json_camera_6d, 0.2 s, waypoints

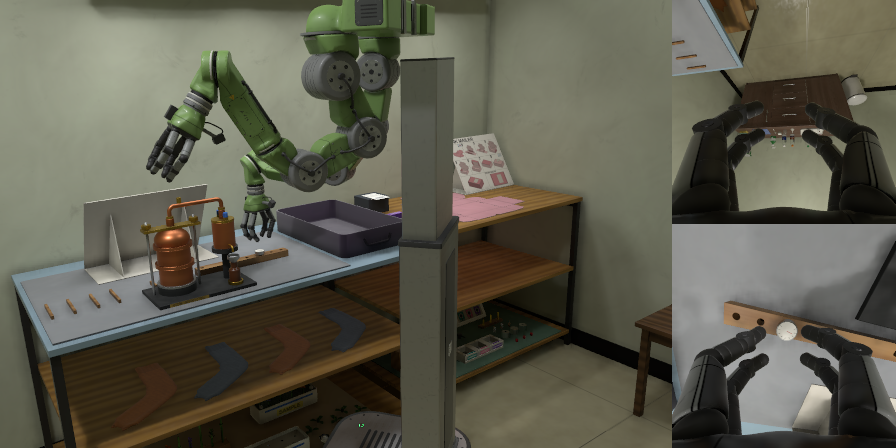R -267 40 2079, 5 97 26, -65 23 -73, 38, tips 18 -27 147, 18 27 147, -18 27 146, -18 -27 147. L -381 -118 1297, -49 87 -1, 42 22 -88, 45, tips 18 31 146, 18 -31 147, -18 -31 147, -18 31 146. Base. Camera 1454, -4 -96 -26
{"right": {"position": [-0.267, 0.040, 2.079], "rotation": [0.761, 0.132, -0.635, -0.647, 0.226, -0.728], "gripper": 0.038, "thumb": [0.018, -0.027, 0.147], "index": [0.018, 0.027, 0.147], "middle": [-0.018, 0.027, 0.146], "ring": [-0.018, -0.027, 0.147]}, "left": {"position": [-0.381, -0.118, 1.297], "rotation": [0.767, 0.434, 0.472, 0.417, 0.221, -0.881], "gripper": 0.045, "thumb": [0.018, 0.031, 0.146], "index": [0.018, -0.031, 0.147], "middle": [-0.018, -0.031, 0.147], "ring": [-0.018, 0.031, 0.146]}, "base": [0.000, 0.000, 0.000]}

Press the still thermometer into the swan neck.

{"right": {"position": [-0.268, 0.056, 2.084], "rotation": [0.766, 0.142, -0.627, -0.642, 0.226, -0.733], "gripper": 0.038, "thumb": [0.018, -0.027, 0.147], "index": [0.018, 0.027, 0.147], "middle": [-0.018, 0.027, 0.146], "ring": [-0.018, -0.027, 0.147]}, "left": {"position": [-0.381, -0.118, 1.297], "rotation": [0.767, 0.434, 0.472, 0.417, 0.221, -0.881], "gripper": 0.046, "thumb": [0.018, 0.032, 0.147], "index": [0.018, -0.031, 0.147], "middle": [-0.018, -0.031, 0.147], "ring": [-0.018, 0.031, 0.147]}, "base": [0.000, 0.000, 0.000]}
